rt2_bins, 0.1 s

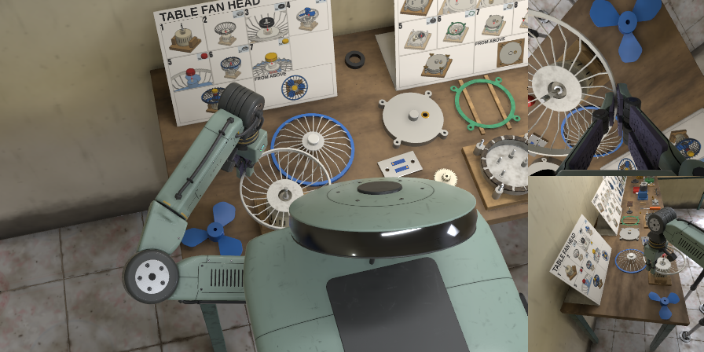R 537 121 152, 0 0 -100, 66 75 0, 2. Base. Camera -211 231 1488, 47 -9 -88, -22 -97 -2

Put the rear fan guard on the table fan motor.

0 128 127 127 128 128 128 254 128 128 128
